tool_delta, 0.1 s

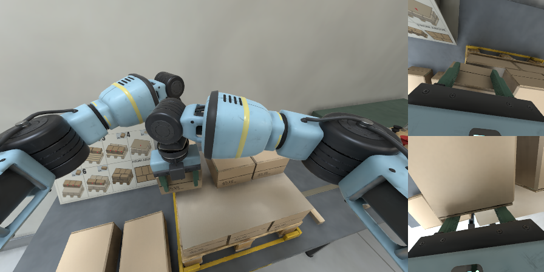R -64 356 246, 2 100 0, 98 -2 20, 71. L -109 353 453, -1 100 2, 98 1 20, 70. Base. Camera 617, 0 60 80, 100 0 0

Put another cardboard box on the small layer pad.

R511511498501501499499 L489512500499499499500 B500500500
